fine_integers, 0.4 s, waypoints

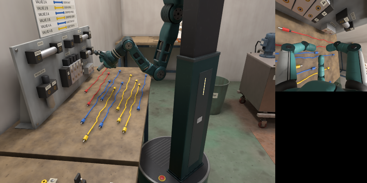R 329 336 957, 86 5 -51, 29 -87 39, 31, tips 0 -24 137, 21 12 136, -21 12 136. Base. Camera -690 864 1290, 71 -56 -42, -62 -78 -2
32893,33588,95721,24737,6819,14302,3118,0,-2418,13652,2055,1186,13633,-2057,1188,13633,0,0,0

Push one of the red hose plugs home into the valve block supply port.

41516,22656,89899,25928,1042,11326,3157,0,-2404,13672,2053,1243,13648,-2056,1245,13647,4,0,1
